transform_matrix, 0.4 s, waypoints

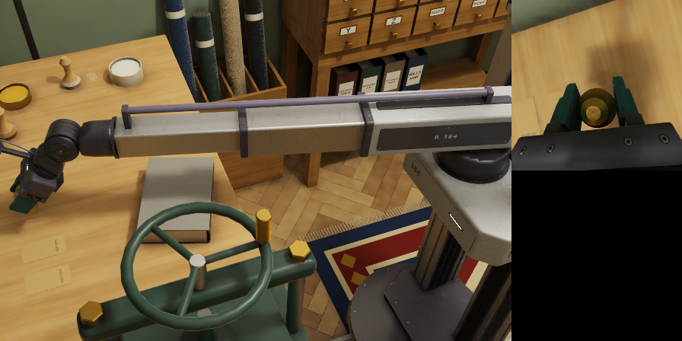R 979 -245 83, 65 -7 -76, -11 -99 0, 40. Base. Camera 797 675 1024, -24 -64 -73, -94 35 0
matrix: 0.752 -0.108 0.650 0.979 -0.083 -0.994 -0.070 -0.245 0.654 -0.001 -0.756 0.083; gripper: 0.040
base: 0.000 0.000 0.000

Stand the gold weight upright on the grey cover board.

matrix: 0.764 -0.108 0.636 0.979 -0.084 -0.994 -0.068 -0.245 0.640 -0.002 -0.769 0.098; gripper: 0.030
